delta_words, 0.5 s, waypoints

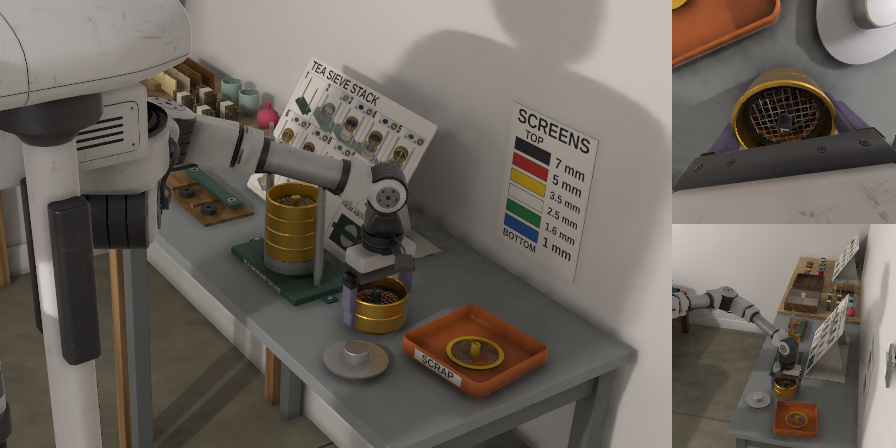R 114 934 1509, 0 100 0, -82 0 -58, 100. Base. Camera 959, 2 46 89, 100 -5 0

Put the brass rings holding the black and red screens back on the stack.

R left 1 up 188 away 1 tipaway 0 close 11 B500500500
